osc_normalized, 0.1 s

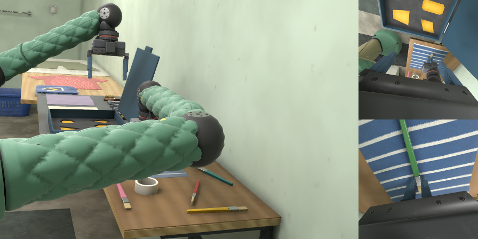R 696 366 18, 0 0 -100, -100 9 0, 14. L 597 536 252, -2 -21 -98, 100 -9 0, 110. Camera 215 -846 476, 43 87 -24, 90 -41 11

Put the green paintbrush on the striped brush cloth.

[0.001, -0.006, -0.003, 0.000, 0.000, 0.000, 0.77, -0.001, 0.002, 0.000, 0.000, 0.000, 0.000, -1.00]
